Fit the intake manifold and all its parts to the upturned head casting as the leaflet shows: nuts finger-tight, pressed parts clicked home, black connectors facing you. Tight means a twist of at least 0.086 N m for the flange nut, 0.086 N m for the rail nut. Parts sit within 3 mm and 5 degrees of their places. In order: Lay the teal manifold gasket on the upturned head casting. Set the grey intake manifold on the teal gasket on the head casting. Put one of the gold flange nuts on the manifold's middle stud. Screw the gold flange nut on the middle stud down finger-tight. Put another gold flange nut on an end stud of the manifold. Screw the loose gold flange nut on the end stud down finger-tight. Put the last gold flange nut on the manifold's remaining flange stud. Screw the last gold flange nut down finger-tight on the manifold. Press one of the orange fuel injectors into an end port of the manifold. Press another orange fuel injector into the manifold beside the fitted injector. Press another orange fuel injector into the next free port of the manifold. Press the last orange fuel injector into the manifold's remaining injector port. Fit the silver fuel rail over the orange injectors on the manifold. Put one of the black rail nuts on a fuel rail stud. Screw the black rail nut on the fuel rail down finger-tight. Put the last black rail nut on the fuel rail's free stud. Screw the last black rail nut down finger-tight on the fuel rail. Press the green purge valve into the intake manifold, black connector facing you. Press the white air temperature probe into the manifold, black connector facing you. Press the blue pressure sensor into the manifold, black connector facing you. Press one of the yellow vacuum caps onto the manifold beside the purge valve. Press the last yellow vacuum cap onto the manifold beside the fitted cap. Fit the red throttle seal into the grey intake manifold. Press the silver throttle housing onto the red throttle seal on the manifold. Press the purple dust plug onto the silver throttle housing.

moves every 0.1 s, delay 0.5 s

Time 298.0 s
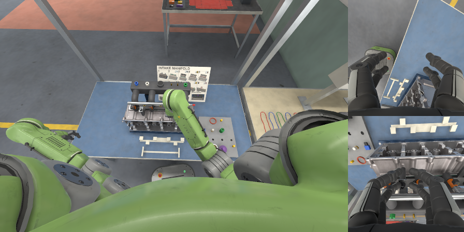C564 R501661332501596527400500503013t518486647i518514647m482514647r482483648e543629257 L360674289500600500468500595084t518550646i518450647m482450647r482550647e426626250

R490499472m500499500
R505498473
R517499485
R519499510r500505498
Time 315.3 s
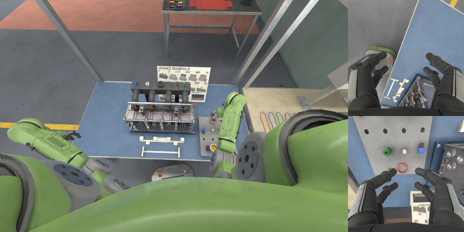C564 R577694341499599510400498503039t518473647i518528647m482527647r482473647e550636262 L360675289500600500468500595084t518550646i518450647m482450647r482550647e426627251

R504516498
R500507499
hold
hold
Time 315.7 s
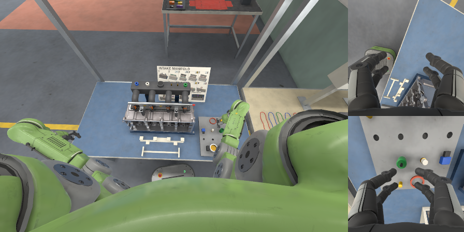C564 R591714338498600502400498504039t518473647i518528647m482527647r482473647e555637269 L360675289500600500468500595084t518550646i518450647m482450647r482550647e426627251

R500500499
hold
hold
hold
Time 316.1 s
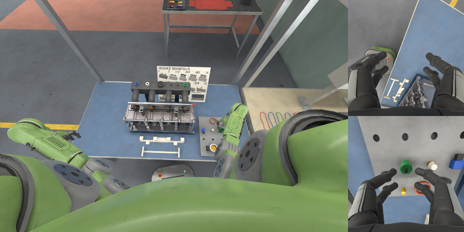C564 R593721337499600501400499504039t518473647i518528647m482527647r482473647e557638271 L360675289500600500468500595084t518550646i518450647m482450647r482550647e426627251

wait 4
R500502499
R500505500
R500510500
R501513500500500499500
R501512499
R500509499
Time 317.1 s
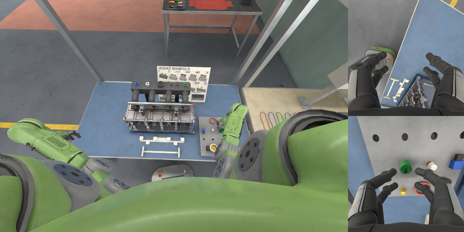C564 R593721337499600501400499504039t518473647i518528647m482527647r482473647e557638271 L360675289500600500468500595084t518550646i518450647m482450647r482550647e426627251

R500503500500500500500
R500501499
hold
Rt500504500i500497500m500497500r500503500
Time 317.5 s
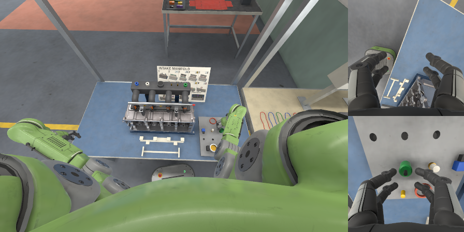C564 R593725337500600500400500504039t518473647i518528647m482527647r482473647e558639273 L360675289500600500468500595084t518550646i518450647m482450647r482550647e426627251

Rt500509500i500491500m500491500r500508500
Rt500513500i500487500m500488500r500512500
Rt500511500i500487500m500488500r500512500
Rt500507497i500490496m500492497r500508497
R500500499t500517491i500474487m500481490r500519490
